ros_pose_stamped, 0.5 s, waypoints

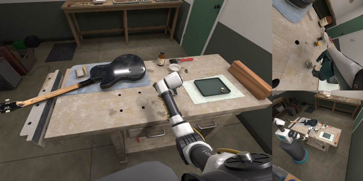R 512 -445 49, -16 -36 -92, 92 -40 0, 18, tips 15 24 124, 15 70 125, 7 43 74, -10 40 66, -21 40 60. Base. Head -18 48. Camera 67 -28 662, 64 -20 -74, -31 -95 0
pose: {position: {x: 0.5116, y: -0.4448, z: 0.0485}, orientation: {x: 0.820, y: 0.535, z: -0.170, w: 0.111}}
gripper: {position: 0.0179}
thumb: {thumb_x: 0.0152, thumb_y: 0.0236, thumb_z: 0.1243}
index: {index_x: 0.0153, index_y: 0.0700, index_z: 0.1253}
middle: {middle_x: 0.0067, middle_y: 0.0432, middle_z: 0.0741}
ring: {ring_x: -0.0097, ring_y: 0.0402, ring_z: 0.0662}
little: {little_x: -0.0210, little_y: 0.0395, little_z: 0.0595}
base: {forward: 0.0000, left: 0.0000, turn_left: 0.000}
head: {pan: -0.312, tilt: 0.836}

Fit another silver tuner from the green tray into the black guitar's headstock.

pose: {position: {x: 0.5020, y: -0.4648, z: 0.0515}, orientation: {x: 0.833, y: 0.545, z: 0.081, w: -0.055}}
gripper: {position: 0.0181}
thumb: {thumb_x: 0.0153, thumb_y: 0.0239, thumb_z: 0.1243}
index: {index_x: 0.0152, index_y: 0.0697, index_z: 0.1252}
middle: {middle_x: 0.0066, middle_y: 0.0432, middle_z: 0.0734}
ring: {ring_x: -0.0097, ring_y: 0.0399, ring_z: 0.0655}
little: {little_x: -0.0213, little_y: 0.0399, little_z: 0.0589}
